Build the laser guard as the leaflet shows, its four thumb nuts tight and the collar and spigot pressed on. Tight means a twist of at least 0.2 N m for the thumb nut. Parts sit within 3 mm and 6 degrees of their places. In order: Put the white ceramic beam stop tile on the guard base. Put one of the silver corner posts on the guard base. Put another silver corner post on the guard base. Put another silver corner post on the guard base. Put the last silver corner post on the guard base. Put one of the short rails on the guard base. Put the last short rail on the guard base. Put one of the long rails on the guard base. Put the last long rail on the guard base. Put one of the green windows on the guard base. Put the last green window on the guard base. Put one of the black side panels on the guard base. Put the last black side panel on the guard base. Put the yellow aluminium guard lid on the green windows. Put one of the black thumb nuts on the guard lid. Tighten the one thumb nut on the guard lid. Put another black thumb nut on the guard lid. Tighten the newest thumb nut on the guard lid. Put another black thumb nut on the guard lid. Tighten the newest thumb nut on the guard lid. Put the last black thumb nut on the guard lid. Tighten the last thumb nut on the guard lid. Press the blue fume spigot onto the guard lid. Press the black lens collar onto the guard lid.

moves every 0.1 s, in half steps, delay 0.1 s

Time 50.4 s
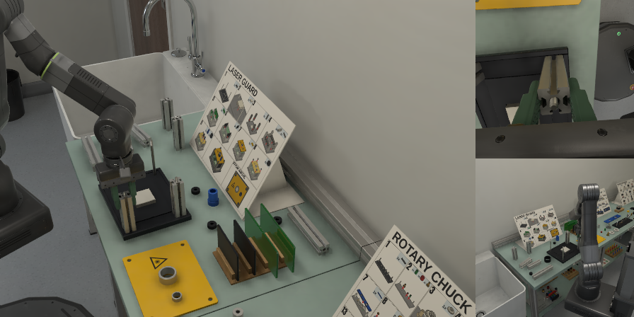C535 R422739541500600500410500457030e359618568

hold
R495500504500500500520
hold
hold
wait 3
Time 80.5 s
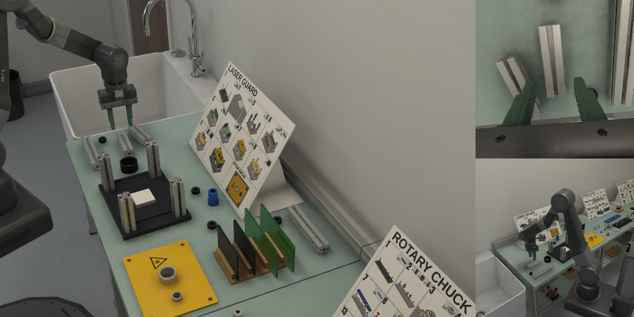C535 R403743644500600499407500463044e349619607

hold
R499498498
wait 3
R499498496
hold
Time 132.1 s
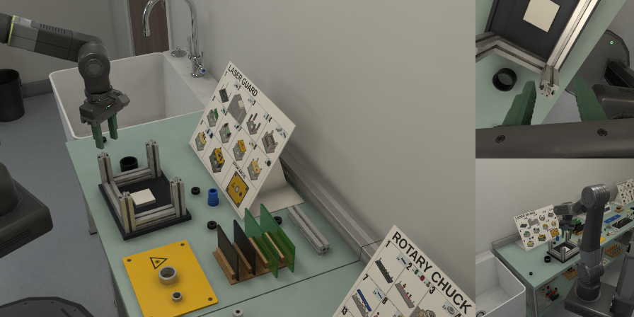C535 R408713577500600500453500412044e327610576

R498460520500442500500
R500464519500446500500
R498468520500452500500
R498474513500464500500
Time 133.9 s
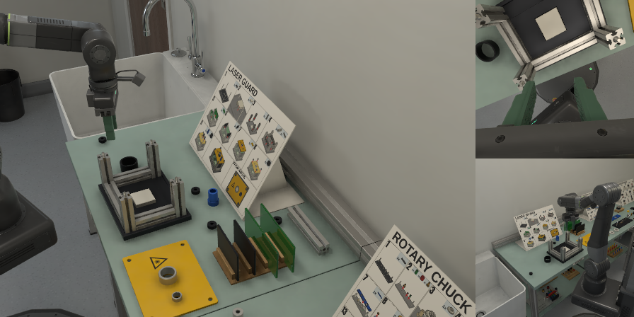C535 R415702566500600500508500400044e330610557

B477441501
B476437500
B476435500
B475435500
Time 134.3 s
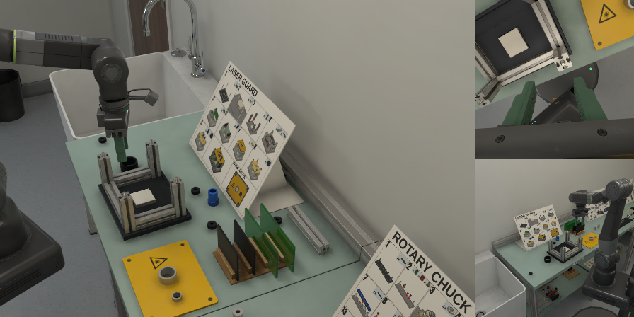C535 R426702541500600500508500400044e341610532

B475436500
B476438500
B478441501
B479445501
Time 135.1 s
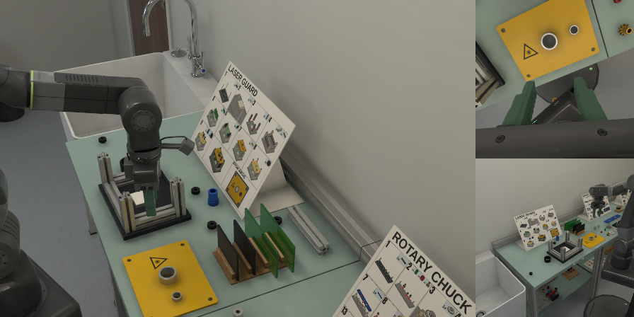C535 R448702494500600500508500400044e363610484

B492481500
B496490500
hold
hold
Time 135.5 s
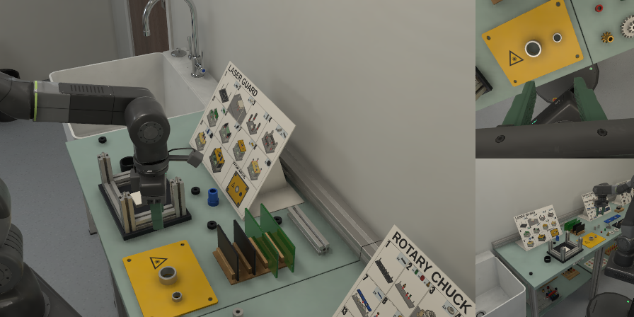C535 R453702483500600500508500400044e367610475

hold
hold
hold
hold
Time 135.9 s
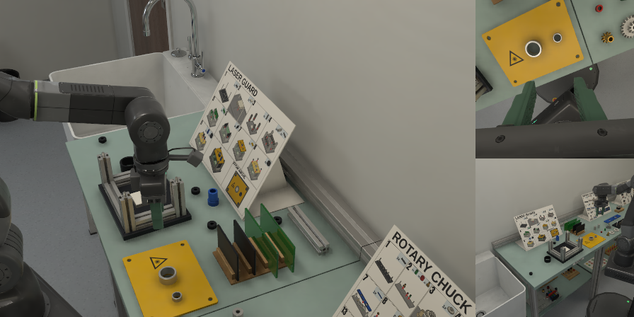C535 R453702484500600500508500400044e367610475

R514502512500492500500
R531506524500484500500
R548508537500478500500
R558508544500472500500
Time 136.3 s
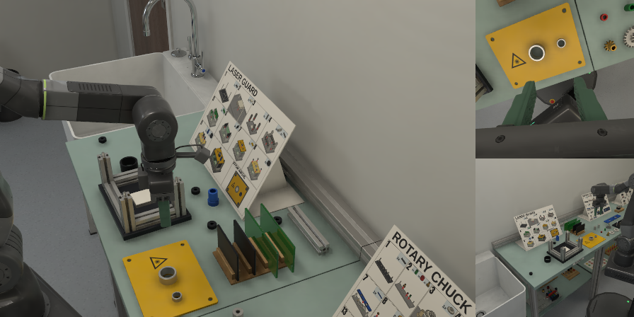C535 R458703487500600500516500401044e371610476

R565508551500470500500
R568510554500470500500
R568510554500470500500
R567512552500468500500
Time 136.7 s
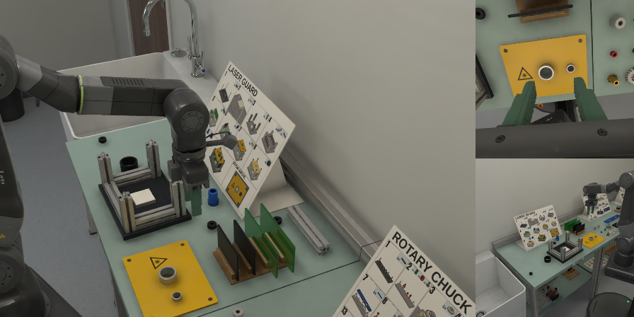C535 R470705497499600500535500406044e385612482

R567510552501468497500
R569508551501470497500
R567508550500470500500
R562510549500470500500
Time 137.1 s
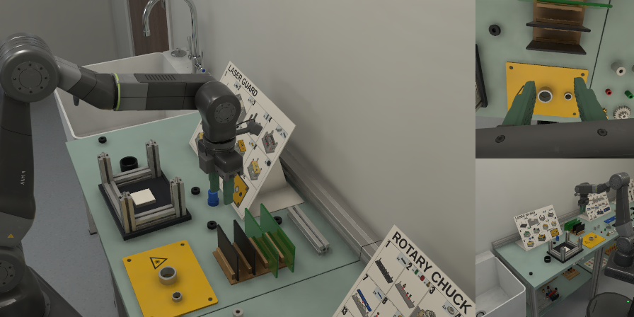C535 R487707510500600500558500419044e400617490

R556510545502472499500
R548508537501476497500
R536506526499482498500
R523504520500488500500
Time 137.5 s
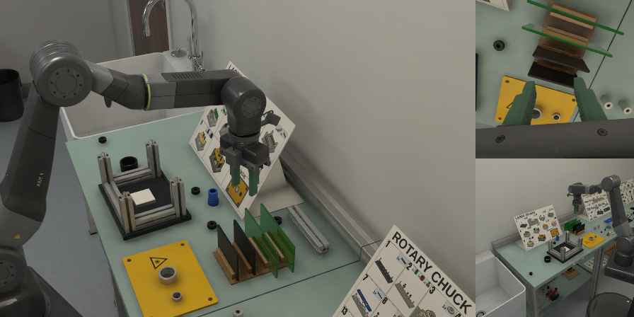C535 R498709518499600500572500431044e412623497

R510502511502494499500
R501500504
hold
hold
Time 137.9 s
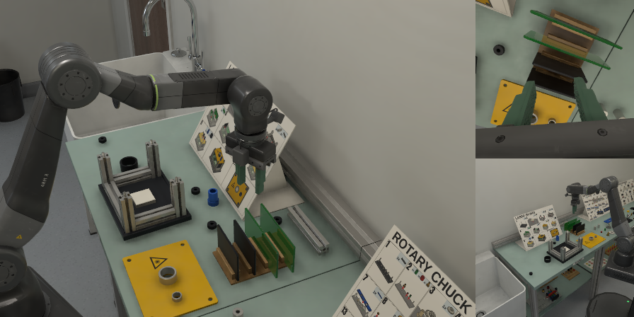C535 R502710521500600500576500435044e416625498

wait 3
R495496497
hold
R497498499
hold
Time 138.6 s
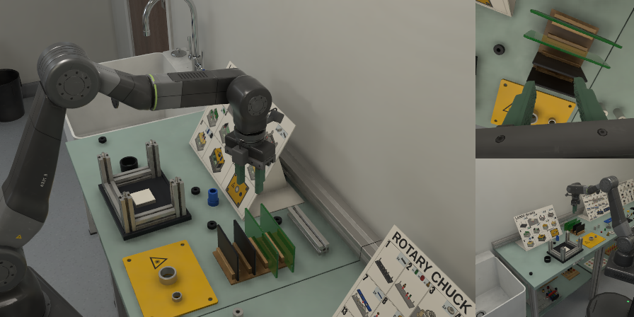C535 R502710521500600500576500435044e415625498

hold
R509502501500490500500
R521506501500478500500
R535514504500468500500
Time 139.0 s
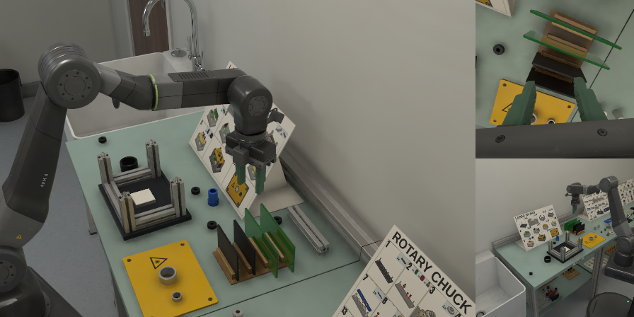C535 R502710521500600500578500437044e416626499

R544518505500460500500
R548518506499456498500
R548518506499456498500
R548518506500458500500
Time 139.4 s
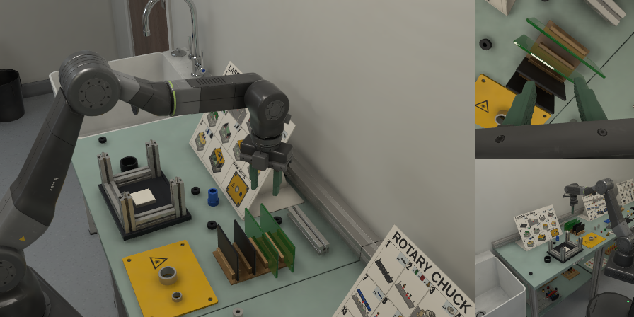C535 R512714522500600500592500461044e425632501

R548518506500458500500
R549516507500456500500
R547516508499456498500
R548518506501458497500
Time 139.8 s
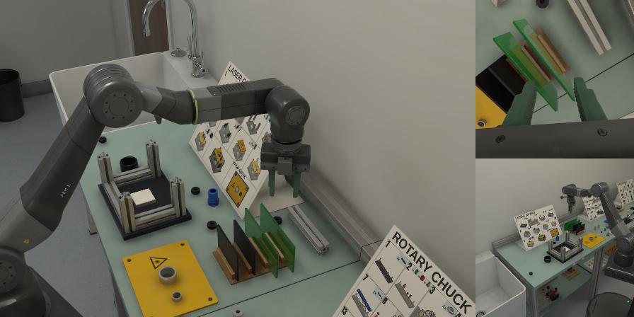C535 R523718523499600499600501493044e435640504

R548518506502458499500
R545520504500458500500
R542528506499458498500
R536544507499470498500
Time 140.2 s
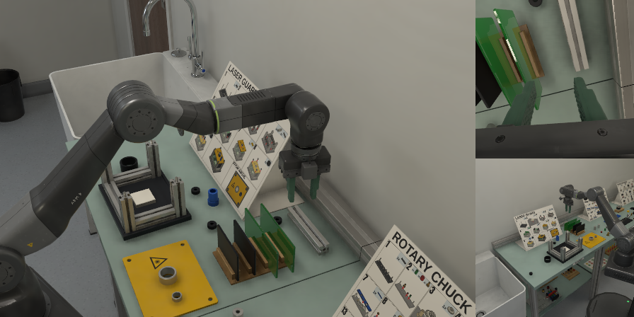C535 R534723525499600500597501525044e444651506

R532560509500484500500
R524566509
R515564508
R508550506501500497500
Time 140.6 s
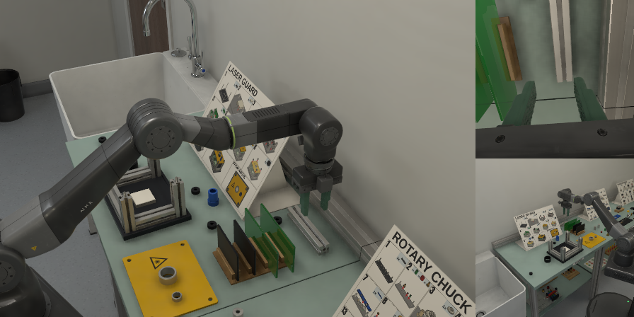C535 R541733526499600499592501540044e452662509

R506534504
R501516502
hold
hold
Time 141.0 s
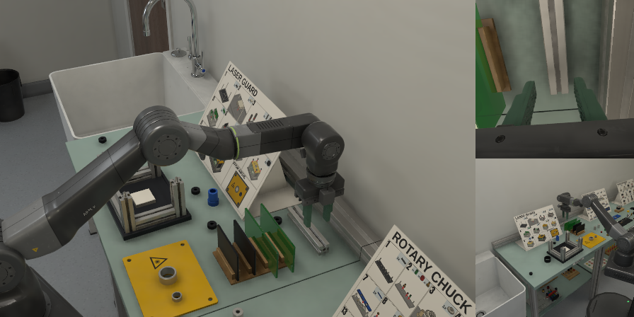C535 R543743528500600500592500540044e454667510

hold
R497512503500500500503
R496526508
R495544510
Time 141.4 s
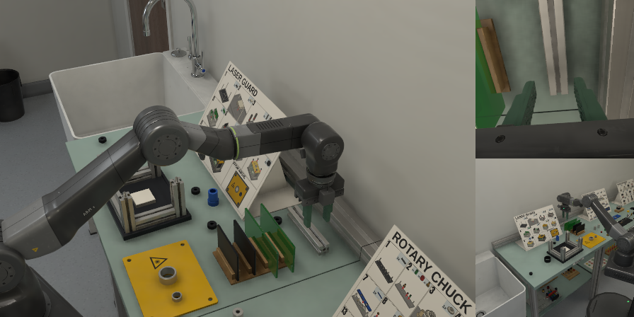C535 R544744528500600500592500540044e454667510

R495552512500500500495
R496554508
R499546504
R496534501
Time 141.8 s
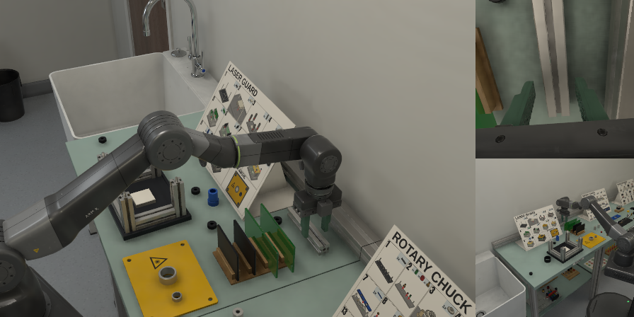C535 R543755530499600500592501540042e456671512

R496522501
R496508501
hold
hold
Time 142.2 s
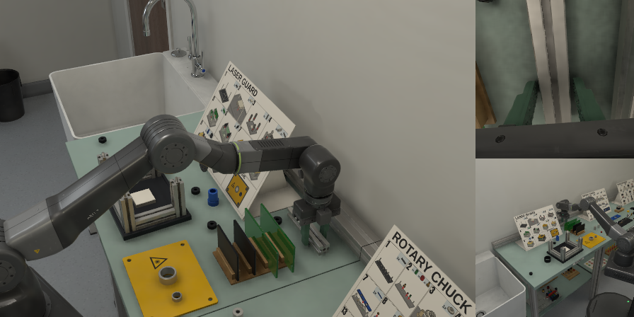C535 R543761530499600500592501540042e457673512

hold
R498498501499500498460
R498498501499500498460
R497498499500500500460
hold
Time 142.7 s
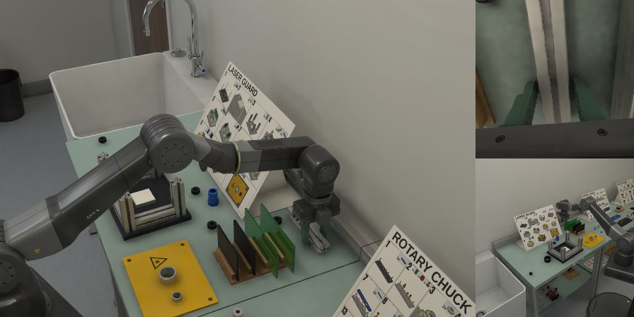C535 R543761530500600500592500540042e456673512

R497498499500500500464
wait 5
R496476501
R496450501
R496422501
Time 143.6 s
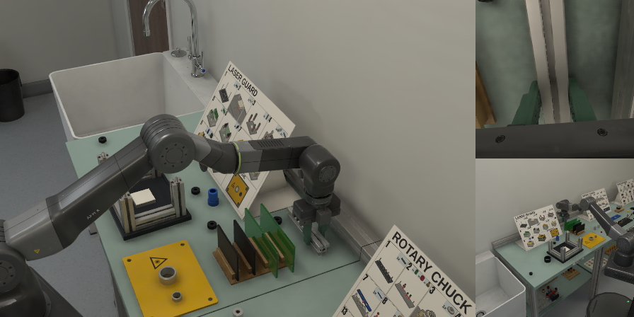C535 R543761530500600499592500540030e456673512

R496408501
R498402501
R500402500
R502402499
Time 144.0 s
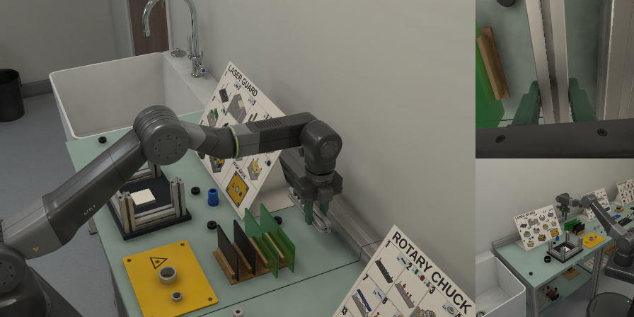C535 R543742530500600499592500540030e453667511

R495406497
R469420495
R440436490
R420458486
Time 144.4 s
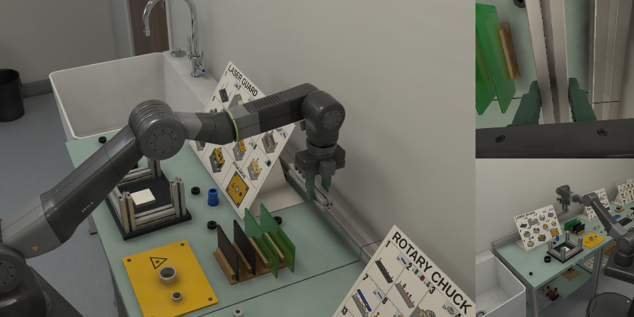C535 R542723530500600499592500540030e450661510

R410480483
R405492484
R403492487
R403490485
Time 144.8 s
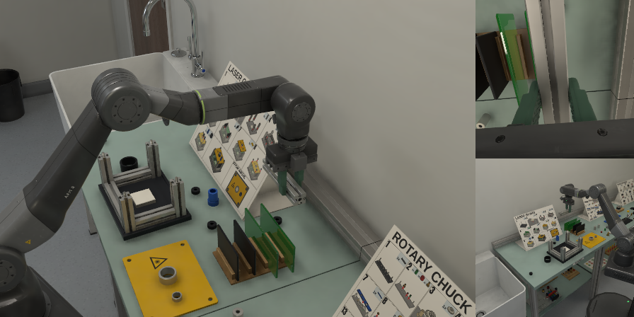C535 R523718526500600499592500540030e434640505

R402490483
R402490496
R406490515
R414494540503500501500
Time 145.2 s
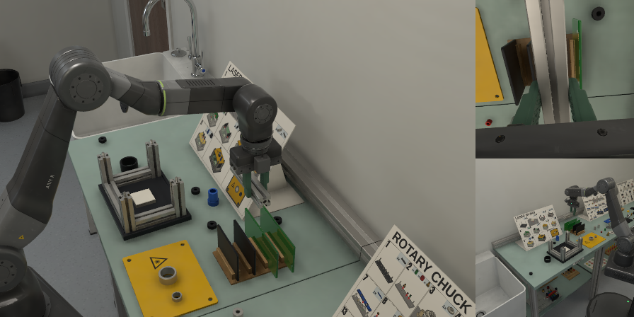C535 R503717524500600499592500540030e418627501

R424498556503498503500
R430498562
R430498564503498501500
R428496563
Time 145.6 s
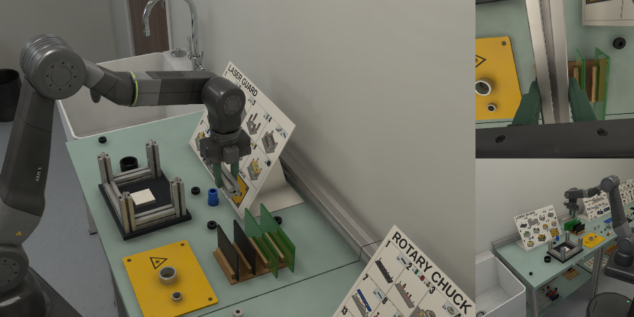C535 R486716535499600500592500540030e407622502

R427498561503498501500
R429498561503498503500
R432500562
R432504562504498501500
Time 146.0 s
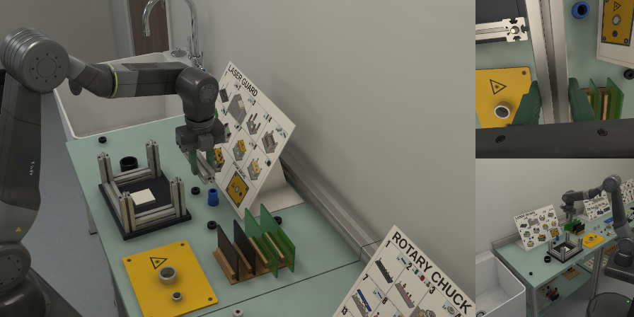C535 R471717548499600502591500541030e398619504

R432506564
R430502564
R434502563503500503500
R445518551
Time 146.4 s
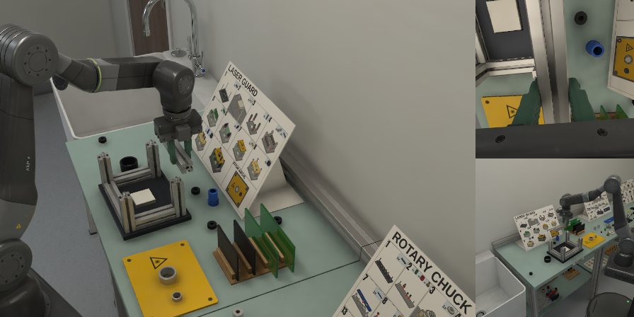C535 R458718560499600503591500542030e392618508

R461538536503498501500
R478540517
R490530503
R497514497
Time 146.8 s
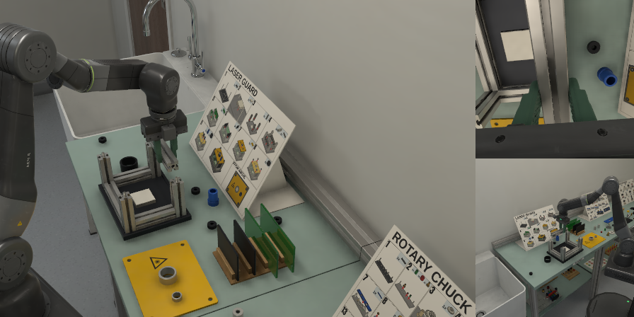C535 R447724571498600504590501543030e391620512

hold
hold
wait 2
R501498497
hold
